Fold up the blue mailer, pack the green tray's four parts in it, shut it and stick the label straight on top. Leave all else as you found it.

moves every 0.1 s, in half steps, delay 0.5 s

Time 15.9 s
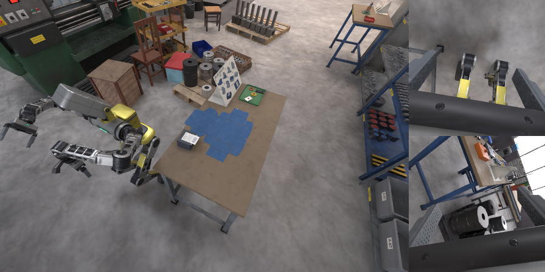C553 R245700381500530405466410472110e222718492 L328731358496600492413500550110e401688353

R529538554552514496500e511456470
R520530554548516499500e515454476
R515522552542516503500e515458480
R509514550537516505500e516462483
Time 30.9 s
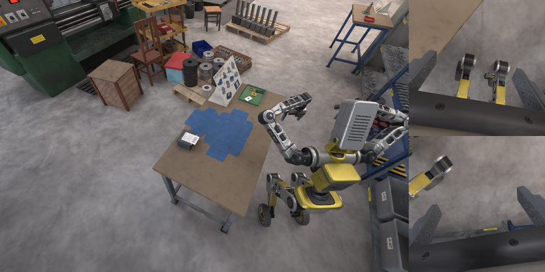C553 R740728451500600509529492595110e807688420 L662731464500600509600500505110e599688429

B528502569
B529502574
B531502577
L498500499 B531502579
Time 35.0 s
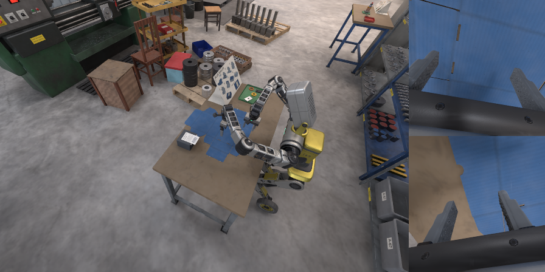C553 R589749458494600504412493546061e634685514 L543749453500600500546500589104e561699383

R498590499 L498592499e489534500
R498564499 L500574500
R501546498e489514495 L502548501
R500534500 L499530502
R500518500 L497520501
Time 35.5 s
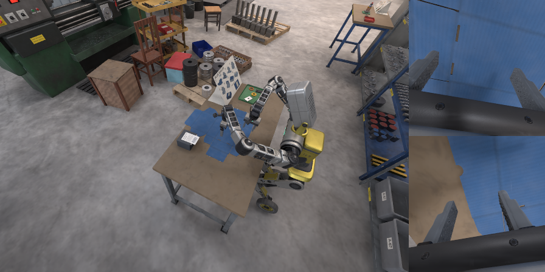C553 R589752458494600503412493546061e633686515 L543753453500600501546500589104e560701383

L499524502
hold
hold
R487506510
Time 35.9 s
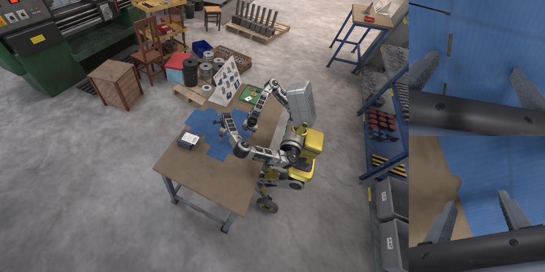C553 R589768458494600503412493547061e629693514 L543769453500600500547500588104e558708383

R478506517
R480506517
R488504512 L500526500
R486494512
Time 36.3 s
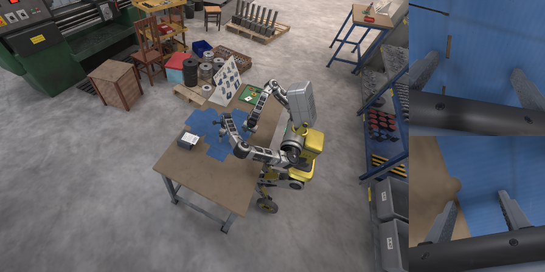C553 R589770458494600503412493547060e628693514 L543770453499600500547500588104e558708383

R485482511
R483470508502500505500
R483464508
R481462514503500508500
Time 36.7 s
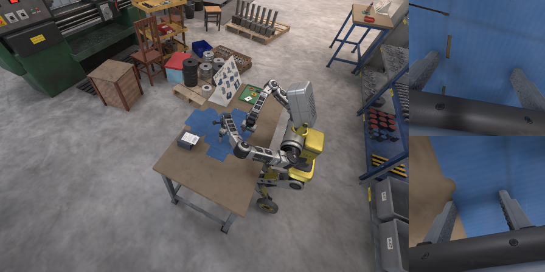C553 R587770459495600502412495547062e628695515 L543770453499600501547500588104e558708383

R486466518504500506500
R486466522504500506500e519478506
R485466526502500505500
R490480518501500503500
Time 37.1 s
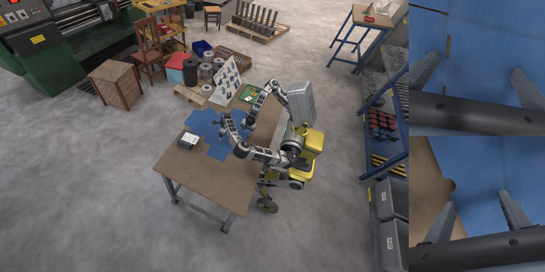C553 R586766460495600503412494547062e629694515 L542770453499600501546500589104e558708383

hold
hold
hold
hold
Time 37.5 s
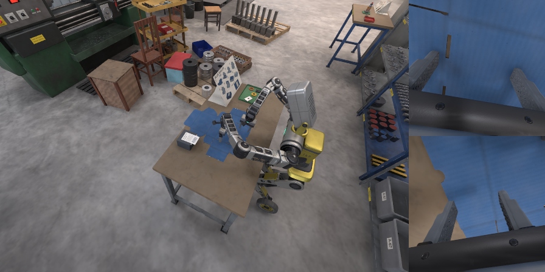C553 R583758464490599506412488546061e632690516 L542770453499600501546500589104e558708383

R497502501
hold
R496504500500500500500
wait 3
R523516477498498495500
R542532457495496491500
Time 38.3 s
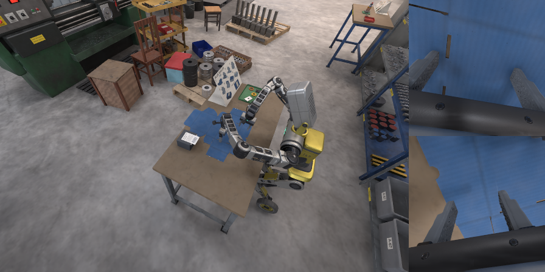C553 R582757466489599506412487546061e633689517 L542770453499600501546500589104e558708383

R531542468495498491500
R512546488e486514496
R502548496e488514497
R496542500e490514498
R483526508
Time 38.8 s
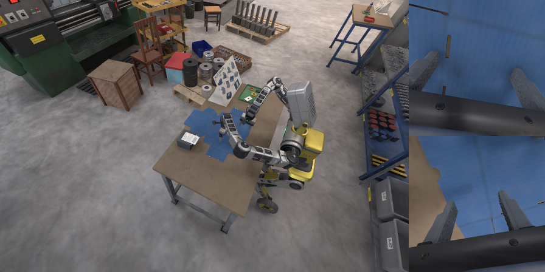C553 R584758464490599505412489546061e633689517 L542770453499600501546500589104e558708383

R474510515
R475508513
hold
R485506509502500505500
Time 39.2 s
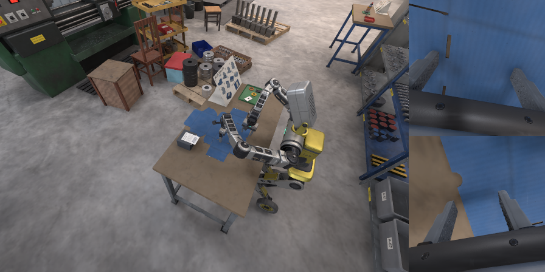C553 R589768459494600503411493545061e630692516 L542770453499600501546500589104e558708383

hold
hold
R485498509
R483490510
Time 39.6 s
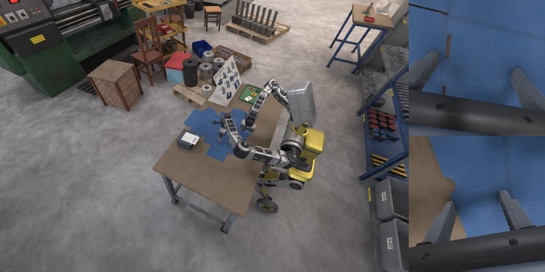C553 R587770460496600502411495545062e628695516 L542770453499600501546500589104e558708383

R482476507
R482468507
R480462511503502508500
R478458517502502510500
R481458524503500508500
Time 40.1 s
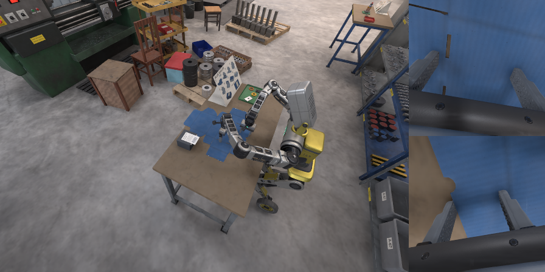C553 R586770461496600502411495545062e628695516 L542770453499600501546500589104e558708383

R482464527503500508500
R488478519
hold
hold
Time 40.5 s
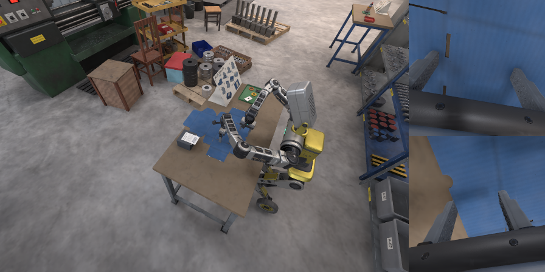C553 R584763462493600504411492545060e630693516 L542770453499600501546500589104e558708383

hold
R521518476498498495500e495496491
R541536459496496490500e488502488
R533544468497496492500e486512492
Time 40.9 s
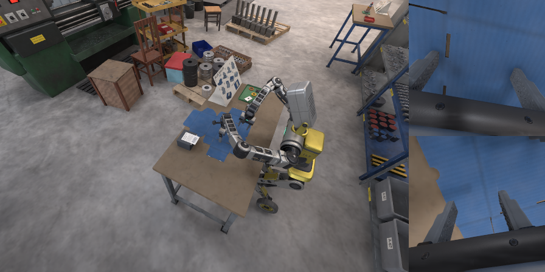C553 R581757467489599505412487545061e633690518 L542770453499600501546500589104e558708383

R512546488e487518499
R501546498e487520499
R497542501e487518499
R484526506e490514498
R471510512
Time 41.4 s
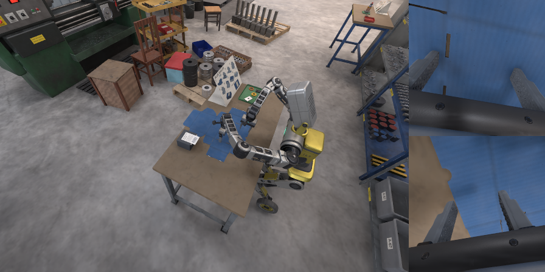C553 R586760462492600504410491544061e632690517 L542770453499600501546500589104e558708383

R472508514
hold
R483502508
R483498508
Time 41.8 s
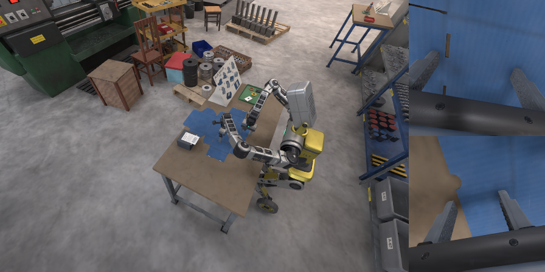C553 R587770461493600503410493543061e629694516 L542770453499600501546500589104e558708383

R483492508
R483488508
R484490506 L505526498
R485494504
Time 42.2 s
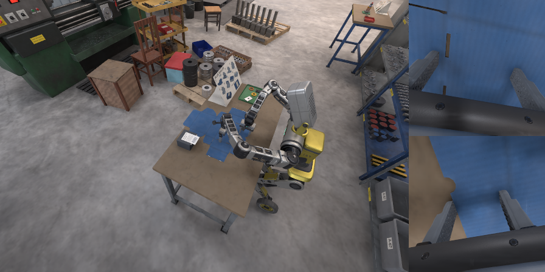C553 R586770461496600502410495542062e629695516 L542770453498600501546500589104e558708383

hold
hold
R485490504500500504500
R482482507500498504500
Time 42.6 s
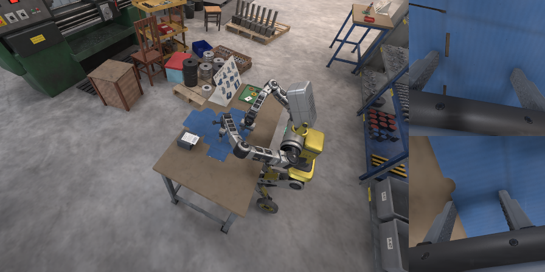C553 R585769462496600503410495542062e629695516 L542770453499600501546500589103e558708383

R479478508
R482480507
R493488501501500503500
hold
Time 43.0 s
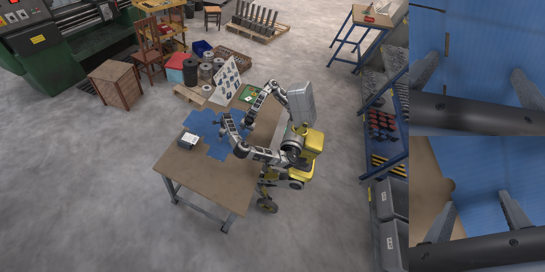C553 R585769462495600503409494542062e629695516 L542770453499600501546500589104e558708383

hold
hold
R512514492500498500500 L503526497497502497500
R523528482499496497500 L503526497496502498500
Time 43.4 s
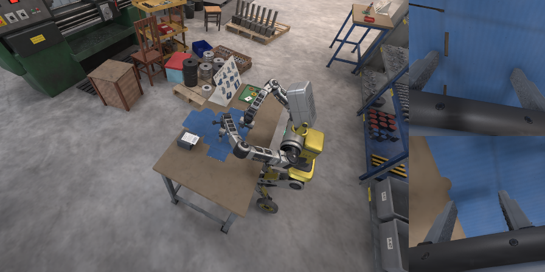C553 R582764463493600503409493541061e630694517 L542770453499600501546500589104e558708383

R517532486 L503528497
R503530497e494506498
R489518506
R479508508
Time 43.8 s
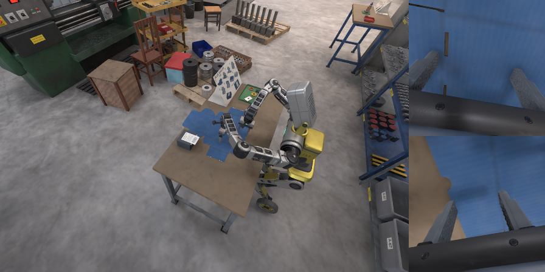C553 R583764463493600503409492541061e630693516 L542770453499600501546500589104e558708383

R481508509
R486506507
R489500506
R489492506
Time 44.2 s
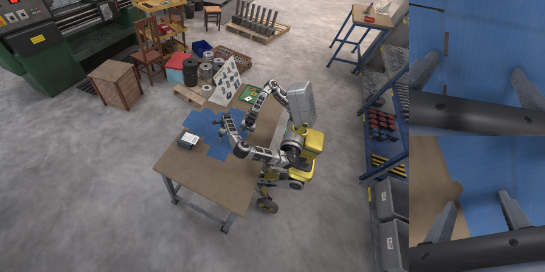C553 R586770461494600503408493540061e629695516 L542770453499600501546500589104e558708383

R489482506
R489474506
R486474507
R484474506502500505500
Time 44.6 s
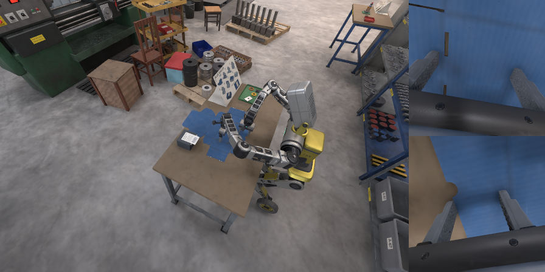C553 R584770461495600502408495540062e628696516 L542770453499600501546500589104e558708383

R483474508
R487478505503500503500
R493488501501500503500
R497496501
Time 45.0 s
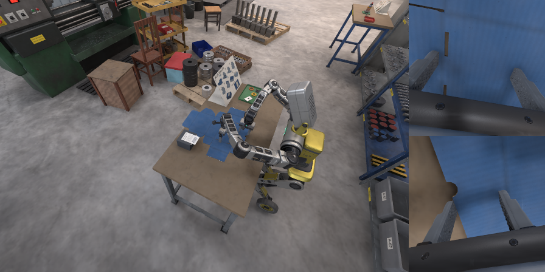C553 R584766461495600502408495540062e629695516 L542770453499600501546500589104e558708383

hold
hold
R519522497499512497500
R536542496498522495500e503500503
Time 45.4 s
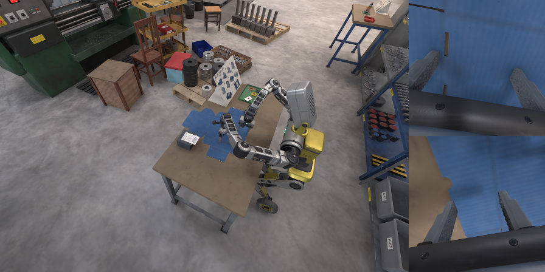C553 R581761462492600504409491540061e630692516 L542770453499600501546500589104e558708383

R527546498499516497500
R504540502
R486524507
R478508510
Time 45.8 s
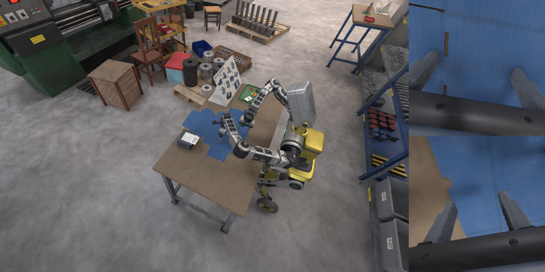C553 R582761462492600504409491541061e630692516 L542770453499600501546500589104e558708383

R478506510
hold
R489500506
R489496506
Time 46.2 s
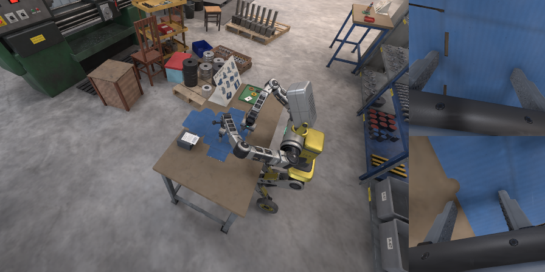C553 R586770462494600504413493549061e630694516 L542770453499600501546500589104e558708383

R489490506
R489486506
hold
hold
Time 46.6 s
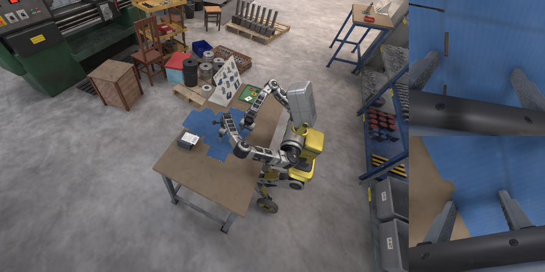C553 R585770463495600503413495549062e629695516 L542770453499600501546500589104e558708383

hold
R489498506494502508500
R489498506488502512500
R489498506487502516500
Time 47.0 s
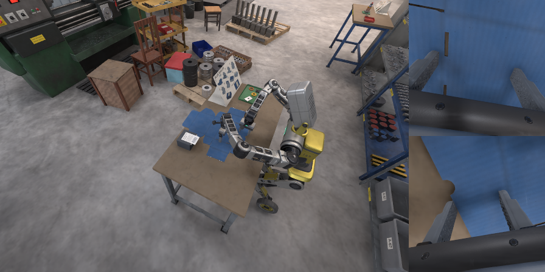C553 R585768463495600503413494549062e629694517 L542770453499600501546500589104e558708383

R489500506486502518500
R497502501483500514500e530506532
R497500501483500514500
R497500501486500512500
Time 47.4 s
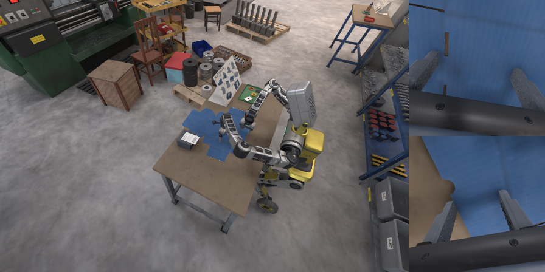C553 R585768463493600500413494549062e630695518 L542770453499600501546500589104e558708383

R497502501491498507500
R496502498494490504500
R495502496497478501500
R494502493500470500500
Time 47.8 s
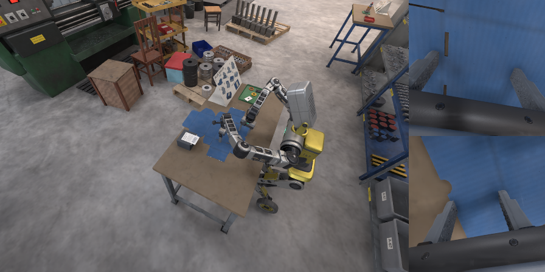C553 R584768464481597488414489551061e636696525 L542770453499600501546500589104e558708383

R496502494500468500500
R498502495500478500500
hold
R497502501
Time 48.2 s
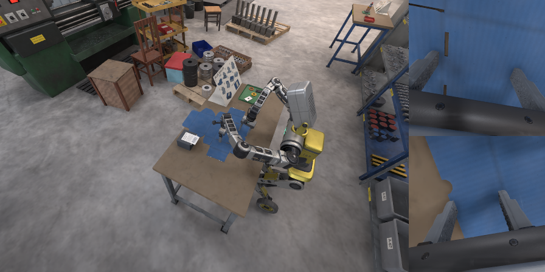C553 R583768463477595481412488547061e639699529 L542770453499600501546500589104e558708383

hold
hold
hold
R493464510 L494488489496502500500
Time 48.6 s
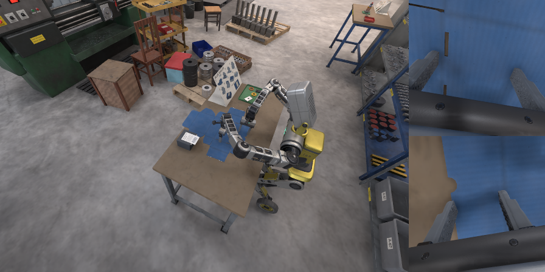C553 R583768462481595477405488529060e638702529 L542770453499600501546500589104e558708383

R490432524503502499460e518468499 L481454479497502501460
R479448550507504499460e518476503 L454450461502498505460
R467484577510504498460e512496507 L432476441503496508460
R460506594510506496480 L418498432505494509460
R462506595510506496500 L419498431505494509460e501502446
R463508593510506496500 L421498430505494509471e503502451
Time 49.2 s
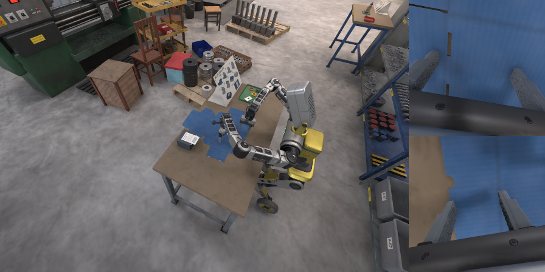C553 R582761465481596478405488530046e641699530 L540766451499600499547501588099e558707382

R461508592512506497500 L423500435505494509500e503508458
R461508592512506497500 L439518448504496506500e500516470
R462510595512506498500 L458534465502498505500e500518480
R462510595512506498500 L477540482
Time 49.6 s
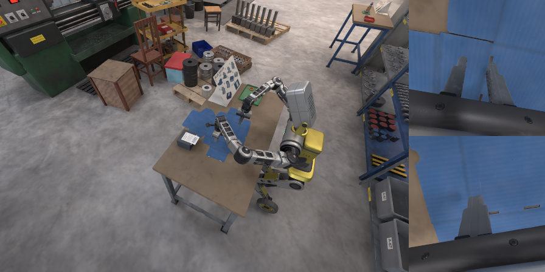C553 R575759481482597485406488533000e643699531 L526763439493600502544501590019e558706373

R461506592512506497500 L493534495
R462506590512506497500 L500520500
R465512587512506498500
R473526564509504499500e478514486
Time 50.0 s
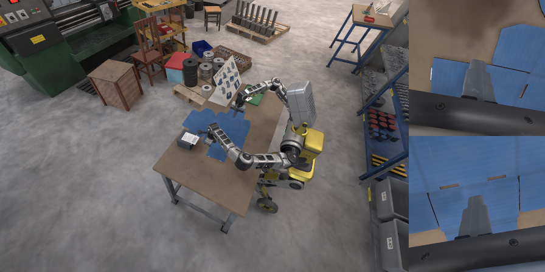C553 R566760501485599493407488536000e642701532 L512765426488599506540500591000e559708364

R482540536
R492540514
R498534504
R500518500
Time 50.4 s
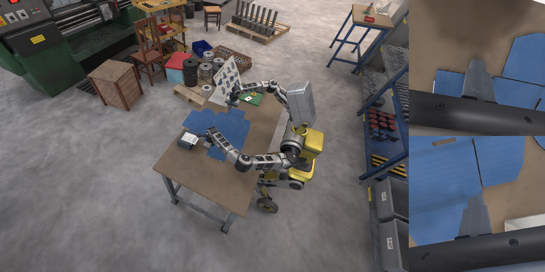C553 R558762521487599502409487539000e637705530 L510770425487599505540500591000e558711363

R501506498 L502504501
R511506494501502498500 L504504500
R523506488501504498500 L508504497501504498500
R529506484500506500500 L510504496501506498500
